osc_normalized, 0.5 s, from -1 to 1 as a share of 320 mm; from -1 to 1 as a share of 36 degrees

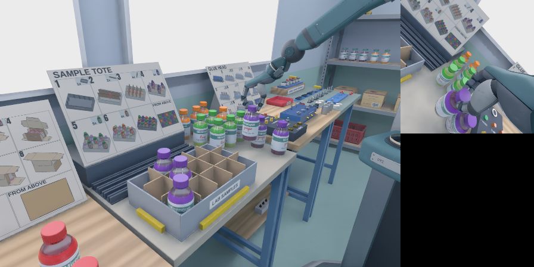R 300 -429 163, 0 0 -100, 46 -89 0, 28, tips 15 24 124, 21 68 125, 4 67 125. Base. Camera 888 293 412, -42 -83 -37, -90 44 3

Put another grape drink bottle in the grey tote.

[0.121, 0.070, 0.148, -0.006, 0.002, 0.147, 0.72, 0.000, 0.000, 0.000, 0.000, 0.000, 0.000, 0.000, 0.000, 0.000, 0.000, 0.000, 0.000]
